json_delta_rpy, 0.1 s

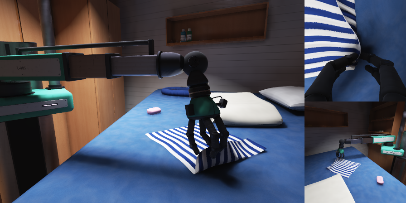R 694 471 54, 29 -4 -96, 95 -13 29, 1, tips 18 0 142, 18 17 143, -18 33 147, -18 -33 147. Camera 1011 84 298, -82 53 -21, 54 84 -2

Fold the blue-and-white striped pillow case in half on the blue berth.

{"arm": {"position": {"x": 3.4, "y": -0.3, "z": -2.0}, "rotation": {"roll": 0.3, "pitch": 3.8, "yaw": 0.1}, "grip": 0.00}}
